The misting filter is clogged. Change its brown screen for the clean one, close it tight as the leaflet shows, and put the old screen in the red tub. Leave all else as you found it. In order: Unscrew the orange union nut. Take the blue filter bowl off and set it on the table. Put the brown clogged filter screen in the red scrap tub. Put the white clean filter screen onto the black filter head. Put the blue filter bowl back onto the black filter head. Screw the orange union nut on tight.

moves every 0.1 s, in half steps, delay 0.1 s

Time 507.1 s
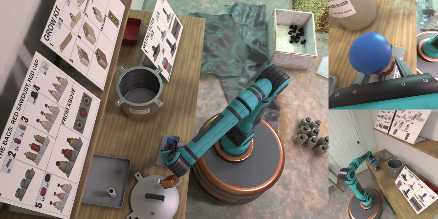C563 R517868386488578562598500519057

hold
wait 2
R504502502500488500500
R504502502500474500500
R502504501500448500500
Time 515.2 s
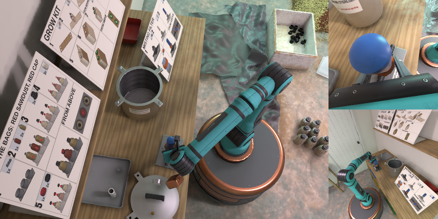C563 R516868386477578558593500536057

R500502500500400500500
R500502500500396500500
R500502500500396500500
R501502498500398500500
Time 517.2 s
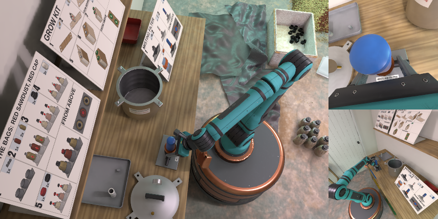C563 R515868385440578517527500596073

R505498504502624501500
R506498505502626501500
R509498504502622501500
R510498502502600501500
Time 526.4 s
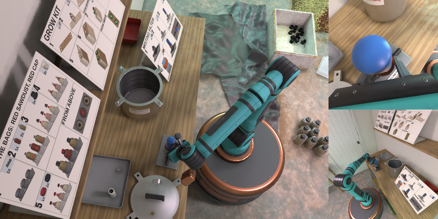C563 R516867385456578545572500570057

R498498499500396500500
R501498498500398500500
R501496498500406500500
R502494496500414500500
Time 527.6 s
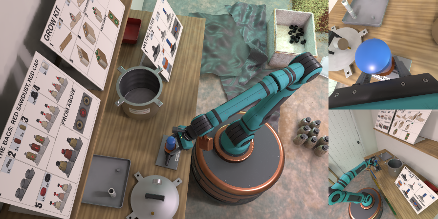C563 R515866384439577482471500596057

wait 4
R502500496
hold
hold
hold
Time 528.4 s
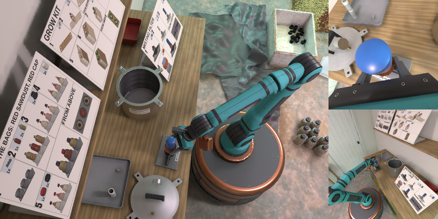C563 R515866383440577482471500596057

R501504498
R501506498500500500515
R501506498
hold
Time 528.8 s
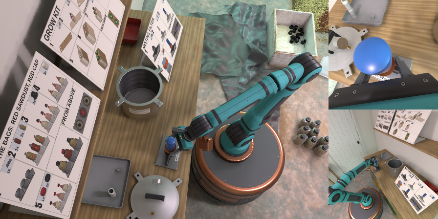C563 R515867383440578482471500596072

hold
hold
R503484499
R503468499
R504438500
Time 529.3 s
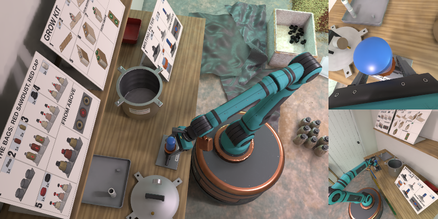C563 R515866383440578482471500596072

R504418502
R504418502
R504434500
R503460499
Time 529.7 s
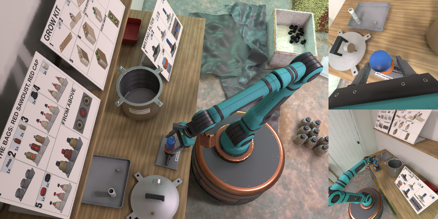C563 R516854383440578482471500596072

hold
hold
R503498499500500500460
R503498499500500500460
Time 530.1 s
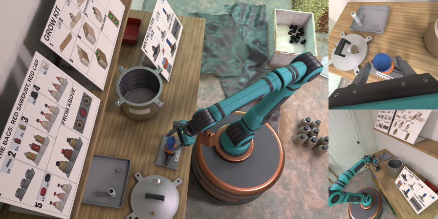C563 R516851383440578482471500596072

R503498499500500500466
hold
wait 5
R501490498
R501480498
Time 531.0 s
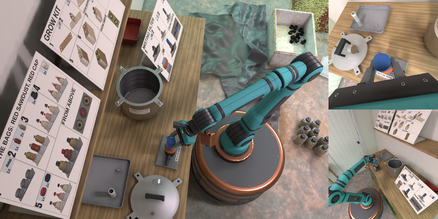C563 R516851383440578482471500596041

R500466500
R500452500
R501420498
R504388500
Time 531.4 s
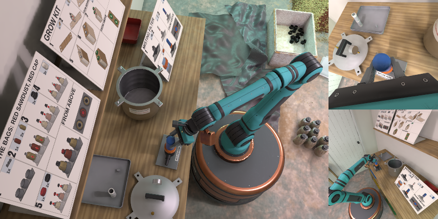C563 R515847383441579482471500596041

R509362500
R506376501
R501414498
R500446500
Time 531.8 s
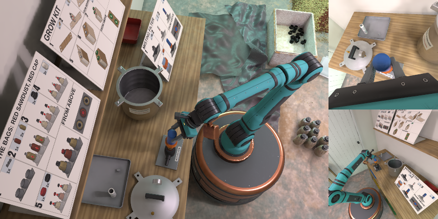C563 R516827383440578481471500596041

R500472500
hold
R501494498
hold
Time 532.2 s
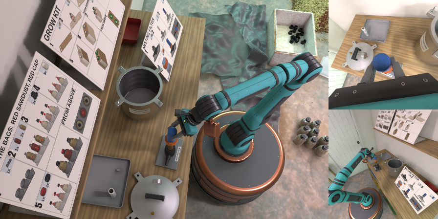C563 R516822384440578482471500596041

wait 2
R506498511500504500500
R510498531500508500500
R518498563500518500500
R528498594502526501500
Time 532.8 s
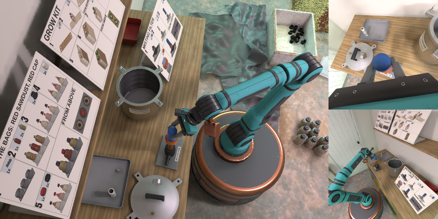C563 R516822385440578483473500596041

R538504626502536501500
R544518647502542501500
R544550642500542500500
R537584624500536500500
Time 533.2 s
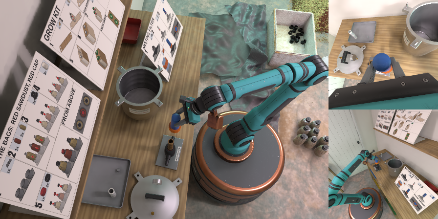C563 R521823403437578493489500599041

R525624586503526499500
R515650550503516499500
R507662523
R503660508
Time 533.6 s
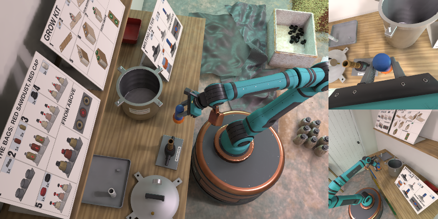C563 R526840420437577504506500600041

R502634501
R503604499
R503572499
R503550499
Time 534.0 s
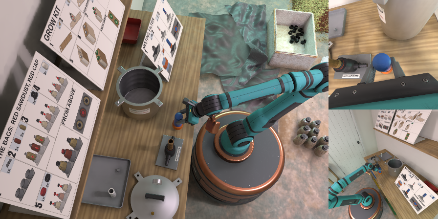C563 R526864421437577505507500600041

R503528499
R501512498
hold
hold
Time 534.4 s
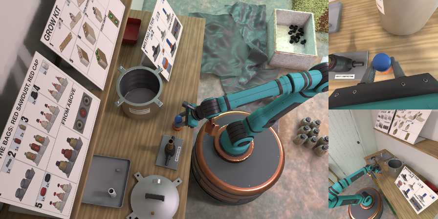C563 R526870421437578505507500600041

hold
R500502500500500500525
hold
hold
R501498498
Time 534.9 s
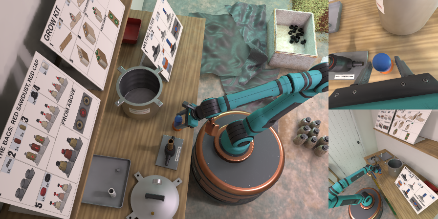C563 R526871421437578505507500600066

R501496498
R501484498
R500466500
R500432500
R499398497500502500500
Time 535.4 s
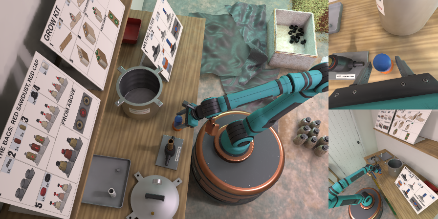C563 R526869421437578505507500600066

R498368486500506496500
R495356472498512490486
R487374441497524477500
R477406413493538466500
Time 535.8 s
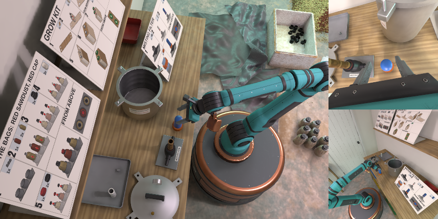C563 R526850420439579506510500599055

R468446381488552453500
R465476362482560446500
R467492363480558447500
R471500378480552456500
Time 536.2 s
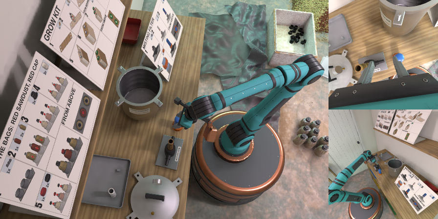C563 R522838403461591513535501594052

R480500408482540466500
R487500435486528478500
R495500463490516487500
hold
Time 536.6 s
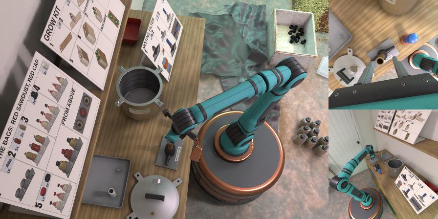C563 R517838386485598511558500582052

hold
R501498498500500500500
R502498501
hold
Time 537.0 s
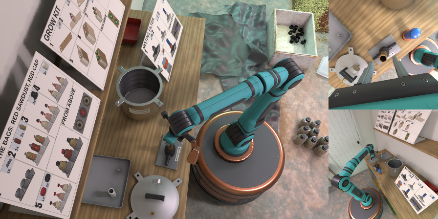C563 R517838384488599509560500580052

R502502501
R502512501
R502526501
R500544500
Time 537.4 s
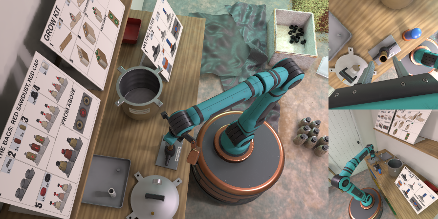C563 R517839384488599509560500580052

R500552500
R500548500
R502534501
R502516501
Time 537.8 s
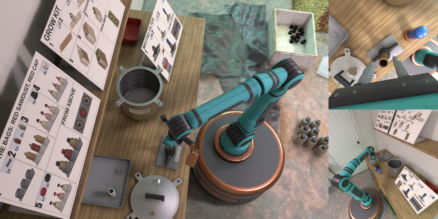C563 R516847384488599509560500580052

hold
hold
R502498501500500500466
hold
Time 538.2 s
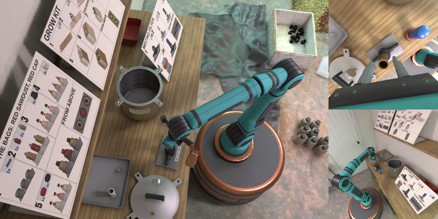C563 R516849384488599509560500580052

hold
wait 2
R503498499500500500492
hold
hold
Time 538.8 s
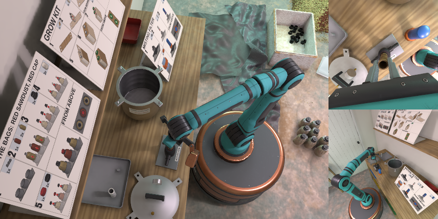C563 R516849384488599509560500580025

R502484501
R502466501
R497434503
R486414507501504503500
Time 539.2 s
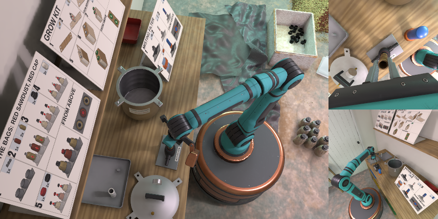C563 R516846384489599509560500580025

R457416518502512505500
R423436531504520506500
R384464544507528508500
R357484556511532509500
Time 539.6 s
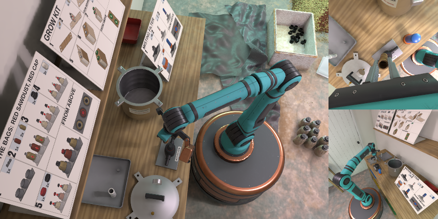C563 R508834387487599511566500575025

R341496562513536510500
R335498566512538512500
R332500567515540511500
R334500568515540511500
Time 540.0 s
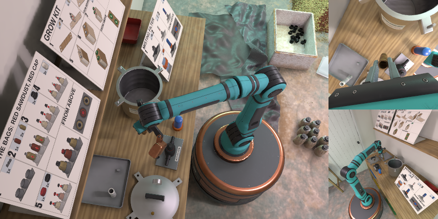C563 R482833397486597520580500560025

R335500571516540509500
R338502579516540509500
R349500592514540508500
R363500610515542507500
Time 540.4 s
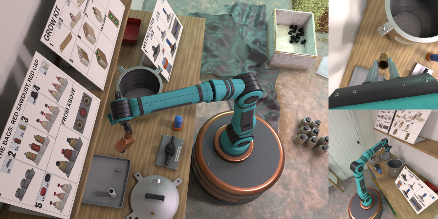C563 R455833409487594531592499540025

R388496634513542506500
R414496654514540504500
R446494671510538502500
R472492680508536501500
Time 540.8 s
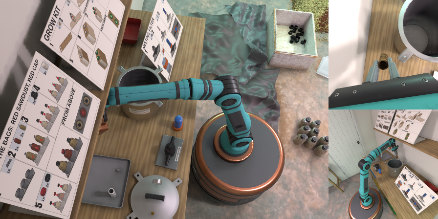C563 R436833431494592539598499518025

R495492682505534502500
R511492682505530502500
R521494683506528501500
R526496682504526500500
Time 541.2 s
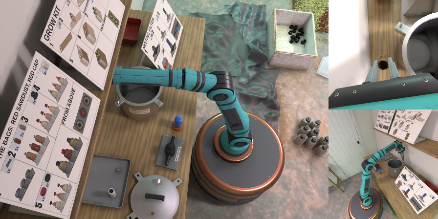C563 R434832460500591542600500499025

R531498680504526500500
R533498677504524500500
R537498663507522499500
R536498645505518498500
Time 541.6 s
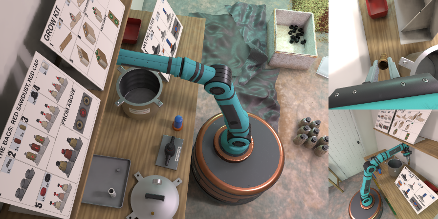C563 R439832489507590543599500484025

R532498611504512500500
R523498576503508499500
R514498541
hold
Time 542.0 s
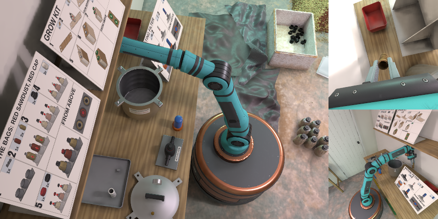C563 R443832507511589544597500477025

hold
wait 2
R504498500
R505498502
R506500511499500502500
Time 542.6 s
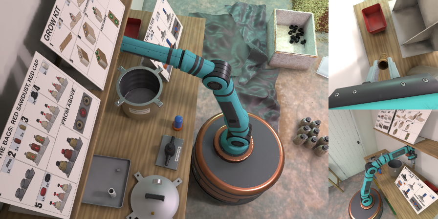C563 R443832508511589545597499477025

R507504527497498503500
R514512552492498503500
R520522579488496503500
R525530610483496503500
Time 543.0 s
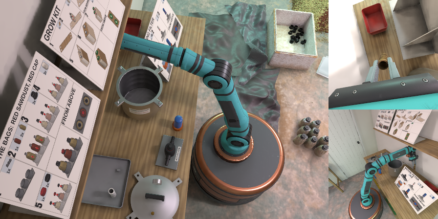C563 R445834514510590542597500478025

R529538631480494504500
R533540646478494505500
R536542650478492505500
R536546650478492505500
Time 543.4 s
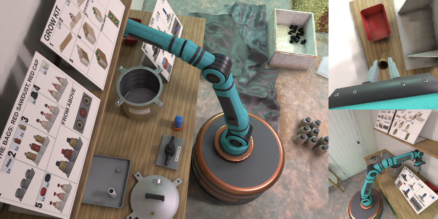C563 R449840535507595532598500481025

R538548646478492505500
R535548632480494504500
R531542612483494503500
R524530583488496501500
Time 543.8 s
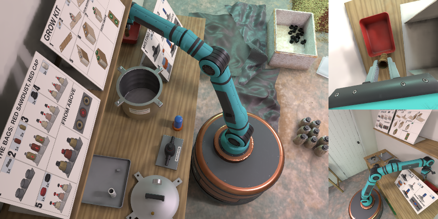C563 R454848558503598520599500485025

R517520556493496501500
R509508528496498500500
hold
hold
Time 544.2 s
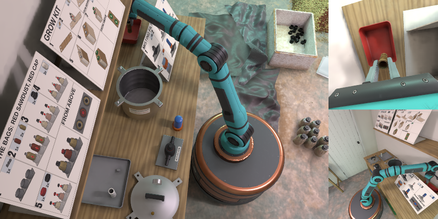C563 R457852568502599515599500487025

R501498498
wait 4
R502496496
hold
hold
R499504497
R499518497
R499542497
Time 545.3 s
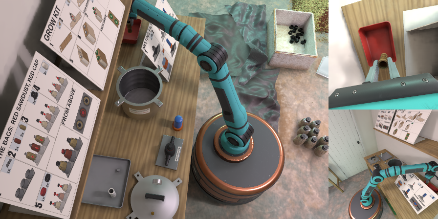C563 R457852568502599515599500487025

R501562498
R501568498
R501564498
R501550498
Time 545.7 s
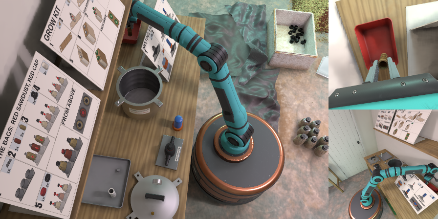C563 R457861568502599515599500487025

R501534498
R501518498
hold
hold
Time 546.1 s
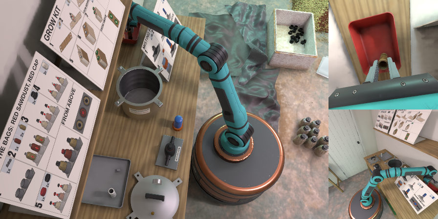C563 R457868568502599515599500487025

hold
hold
R501496498500500500527
hold
hold
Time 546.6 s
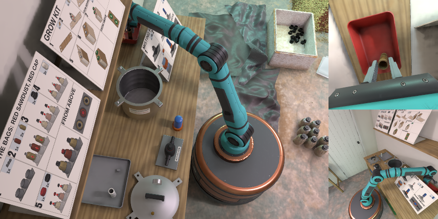C563 R457869568502599515599500487041

R501498498
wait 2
R501484498
R501466498
R500434496502500501500
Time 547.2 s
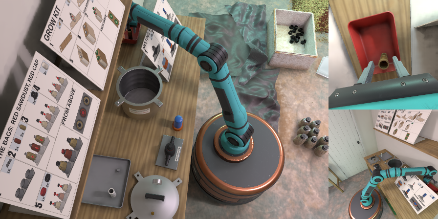C563 R457868568502599515599500487052

R497406488503498499500
R483384460509496500500
R468378429514492498500
R455386399521488498500
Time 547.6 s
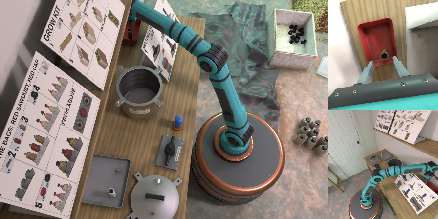C563 R455853565502599517599500488052

R447400378522486499500
R446418362522488499500
R447432349520490500500
R453450341513494499500
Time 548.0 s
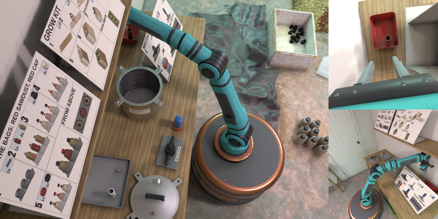C563 R446837545501596529600500495052

R462464336509496500500
R469480333
R473490330500502500500
R476496327
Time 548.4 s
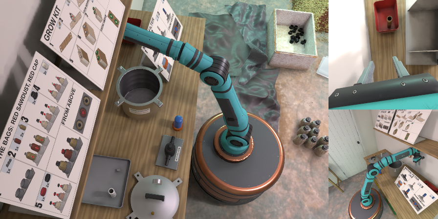C563 R439832518501594535600500498052

R478496328497504501500
R478496328497504501500
R478498328496504500500
R478498328
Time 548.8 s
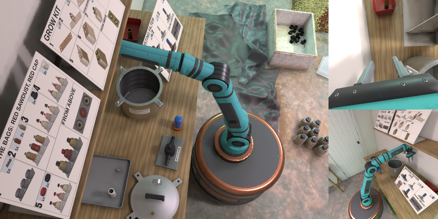C563 R435832489502594534600500495052

R480498329496502500500
R484502331493500501500
R486506330491498500500
R490512331489494500500
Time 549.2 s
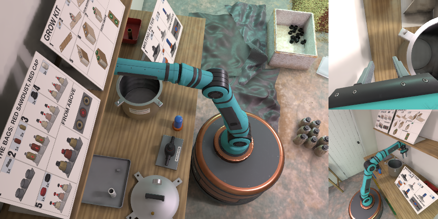C563 R432832461502595532600500494052

R493516330488490501500
R498522328487488501500
R506524330487486501500
R513526328485484500500
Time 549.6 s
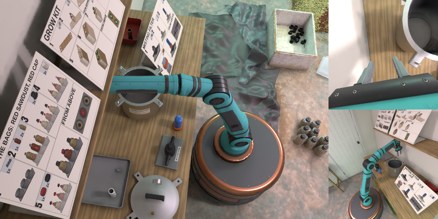C563 R430835433500596527600500500052

R521526330485482500500
R529524331485482500500
R534526331486482498500
R536528332486482498500
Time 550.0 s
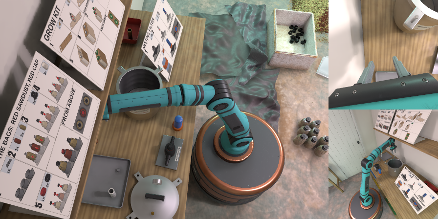C563 R433839404498598520600500510052

R536528332486482498500
R536526332486482498500
R537524330484482497500
R537522328485480495500
